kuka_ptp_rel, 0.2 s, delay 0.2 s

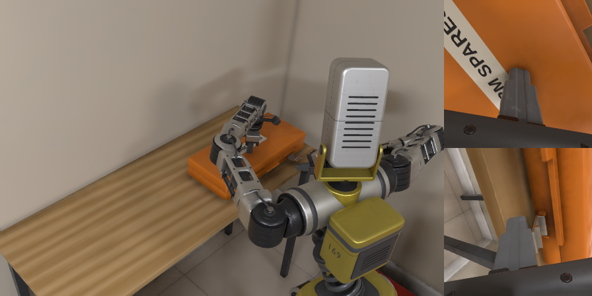R joints 73 75 -109 133 -2 -45 -3, 432 -227 33, 79 22 -57, 54 16 82, 0. L joints 92 -6 -96 50 93 -80 -66, 544 -69 92, 11 -7 -99, -84 52 -13, 0. Torso joints 329. Base. Camera -612 801 1208, 66 -43 -61, -50 -86 6

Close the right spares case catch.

R: PTP_REL {A1 -0.12, A2 0.96, A3 0.19, A4 -2.14, A5 0.03, A6 3.04, A7 -0.31}
R: GRIP(0.5)
